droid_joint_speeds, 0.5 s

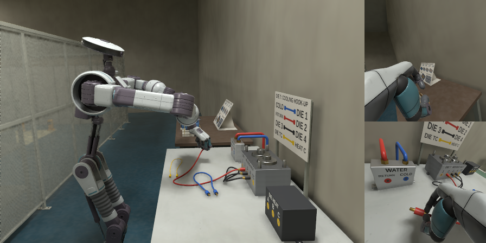R joints 97 14 -107 103 50 -91 146, 634 105 78, 9 21 -97, 69 -72 -10, 0, tips 24 45 133, 28 68 135, 9 56 78. L joints 142 87 -140 136 18 -95 124, 559 526 311, 50 25 -83, -30 -84 -44, 9, tips 24 -37 133, 26 -79 135, 9 -54 93. Torso joints 539. Base. Camera 500 -1683 619, 0 98 -19, 100 0 -3

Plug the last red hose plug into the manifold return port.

[-0.14, -0.33, 0.24, -0.63, 0.30, -0.26, 0.46, 1.00, 0.000, 0.000, 0.000, 0.000, 0.000, 0.000, 0.000, 0.000, 0.000, 0.00, 0.00, 0.00, 0.00, 0.00, 0.00, 0.00, 0.92, 0.000, 0.000, 0.000, 0.000, 0.000, 0.000, 0.000, 0.000, 0.000, -0.001, 0.000, 0.000, 0.000]
